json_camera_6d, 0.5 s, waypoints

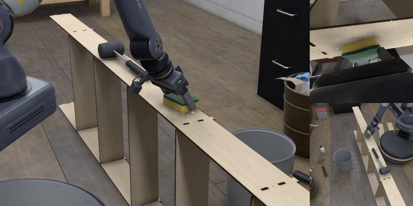R 75 -6 1387, 44 62 65, -62 -31 72, 81. Camera 1078, -1 -91 -41
{"arm": {"position": [0.075, -0.006, 1.387], "rotation": [-0.651, 0.716, -0.253, -0.622, -0.312, 0.718], "gripper": 0.081}}

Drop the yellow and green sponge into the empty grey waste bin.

{"arm": {"position": [0.093, -0.025, 1.361], "rotation": [-0.654, 0.713, -0.253, -0.618, -0.311, 0.722], "gripper": 0.080}}
